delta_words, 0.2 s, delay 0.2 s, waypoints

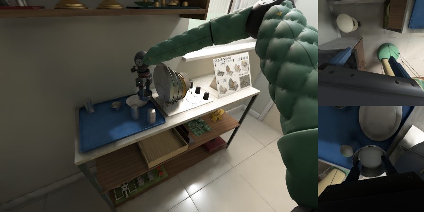R -84 430 671, -1 100 0, 41 0 91, 58. L -592 262 179, 0 100 0, 98 0 21, 110. Base. Camera 571, 0 62 79, 100 -1 0

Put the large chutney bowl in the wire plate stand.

R right 70 up 30 near 70 tipnear 1 cw 10 open 3 L away 1 tipaway 0 B500500500
